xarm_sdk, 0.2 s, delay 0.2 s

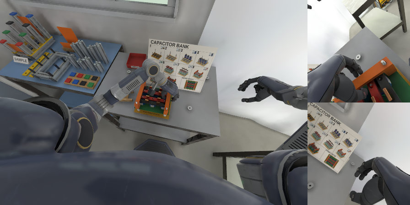R 401 -320 282, 13 16 -98, 98 10 15, 35, tips 15 22 124, 24 71 126, 7 71 125, -10 41 65, -22 39 59. L 415 -12 111, 2 2 -100, 4 100 2, 35, tips 15 -22 125, 24 -71 125, 7 -72 125, -10 -41 61, -22 -40 56. Base. Head 12 63. Camera 95 12 660, 44 9 -89, 21 -98 0
right.set_servo_cartesian([401.3, -320.2, 282.3, 171.5, -8.4, 97.1])
right.set_gripper_position(307)
right.move_thumb(15.2, 21.8, 124.4)
right.move_index(23.6, 71.5, 125.5)
right.move_middle(6.6, 71.5, 125.3)
right.move_ring(-10.2, 40.7, 65.4)
right.move_little(-21.6, 38.9, 59.4)
left.set_servo_cartesian([414.7, -12.2, 111.0, 178.8, 1.0, 177.9])
left.set_gripper_position(308)
left.move_thumb(15.3, -21.8, 124.7)
left.move_index(23.6, -71.4, 125.3)
left.move_middle(6.9, -71.7, 125.2)
left.move_ring(-10.2, -41.2, 60.9)
left.move_little(-21.7, -39.8, 56.2)
base.move(0.0, 0.0, 0.0)
head.move(11.9, 63.1)

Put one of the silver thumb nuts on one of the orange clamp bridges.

right.move_thumb(15.2, 21.9, 124.4)
right.move_index(23.5, 71.7, 125.5)
right.move_ring(-10.2, 40.6, 64.9)
right.move_little(-21.5, 39.3, 59.3)
left.set_servo_cartesian([414.6, -12.3, 120.5, 178.8, 1.0, 177.9])
left.set_gripper_position(311)
left.move_thumb(15.5, -21.4, 124.7)
left.move_index(23.5, -71.5, 125.3)
left.move_middle(5.9, -71.7, 125.2)
left.move_ring(-10.2, -40.9, 64.2)
left.move_little(-21.9, -40.2, 57.5)
base.move(0.0, 0.1, 0.0)
head.move(11.8, 63.0)
